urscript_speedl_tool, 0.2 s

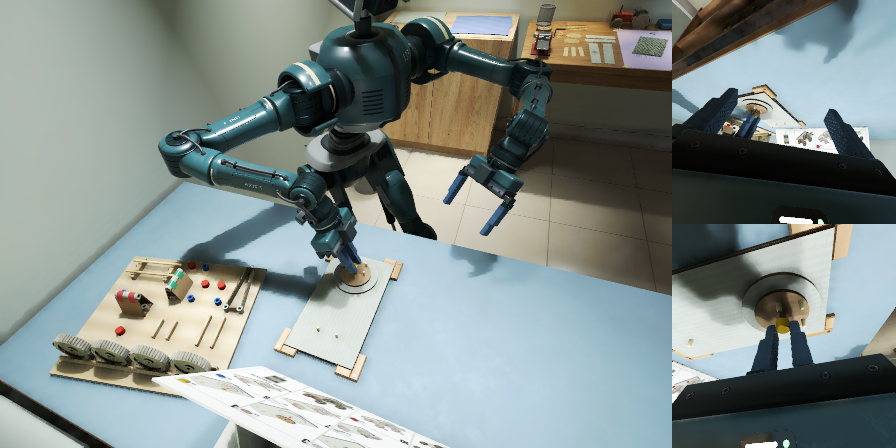R -16 655 551, 38 91 -16, 40 0 92, 16. L 241 585 617, -50 82 -26, 46 0 -89, 110. Base. Camera 712, -6 69 72, 100 9 0

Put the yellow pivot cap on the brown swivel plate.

speedl(in_tool([-0.005, 0.001, 0.007, 0.00, 0.00, 0.00]), a=5) # right
rq_move(254) # right
speedl(in_tool([0.000, 0.000, 0.000, 0.00, 0.00, 0.00]), a=5) # left
rq_move(0) # left
set_base([0.000, 0.000, 0.00])
